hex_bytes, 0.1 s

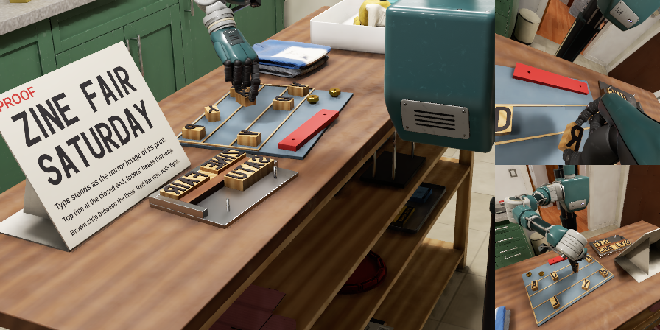R -32 588 1667, 0 100 0, 52 0 -85, 23, tips 15 21 124, 15 73 125, 7 45 63, -10 43 56, -22 42 51. Base. Camera 664, -2 41 91, 100 5 0

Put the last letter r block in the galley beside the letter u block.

7BB85F7FF8057F78FFEB4800800800800800800800800800800800800800800800800800800
